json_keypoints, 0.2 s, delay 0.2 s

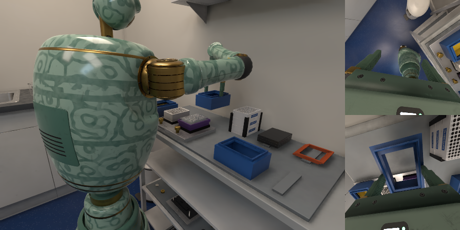R 588 -200 188, 1 0 -100, -35 -94 0, 95. L 380 345 219, 0 0 -100, 29 -96 0, 110. Base. Camera -368 -533 400, 80 50 -33, 53 -85 1
{"right": {"points": [587.4, -199.6, 307.5, 608.6, -146.4, 187.5, 568.4, -253.7, 187.5]}, "left": {"points": [379.8, 344.6, 338.6, 399.0, 282.8, 218.4, 361.6, 407.3, 218.7]}, "base": [0.0, 0.0, 0.000]}

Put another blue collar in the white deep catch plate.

{"right": {"points": [531.2, -115.4, 308.9, 549.4, -68.3, 189.0, 514.2, -162.6, 188.9]}, "left": {"points": [379.7, 344.9, 338.6, 398.9, 283.0, 218.4, 361.6, 407.5, 218.7]}, "base": [0.0, -0.3, 0.000]}
